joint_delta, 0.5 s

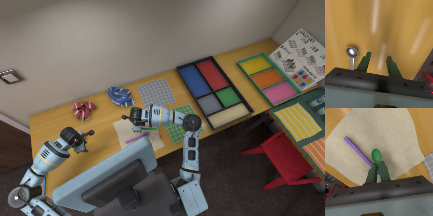R joints 141 33 -98 98 -77 89 -2, 532 -146 888, 0 -1 -100, 91 -41 0, 12. L joints 136 40 -88 98 -80 99 -35, 535 198 909, -1 1 -100, -100 7 1, 45. Torso joints 281. Base. Camera 124 -91 1943, 41 -22 -89, -39 -92 4

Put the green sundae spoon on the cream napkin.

R499450506539504479411496 L489492471302462489304500 T499 B500500500
